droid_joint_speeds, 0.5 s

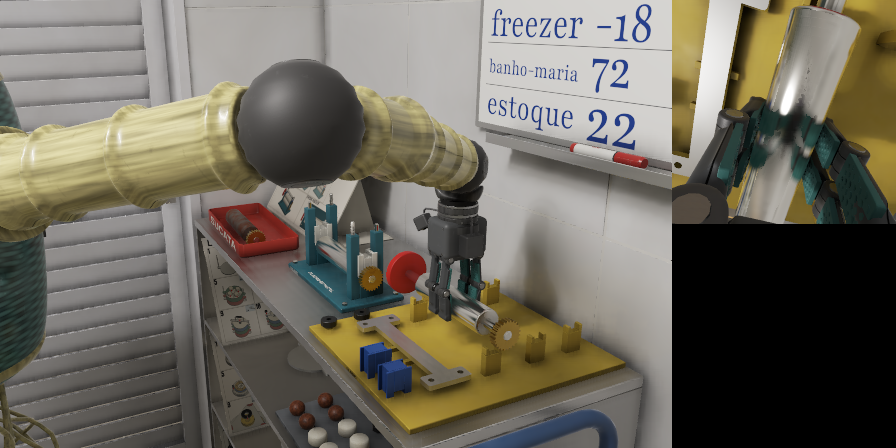R joints 116 56 53 97 102 74 -49, 764 -401 88, 0 -1 -100, 100 -10 0, 43. Torso joints 695. Base. Camera 88 -1170 546, 48 82 -30, 86 -51 -2

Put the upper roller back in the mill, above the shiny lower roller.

[0.00, 0.00, 0.00, 0.00, 0.00, 0.00, 0.00, 0.72, 0.000, 0.000, 0.000, 0.000]
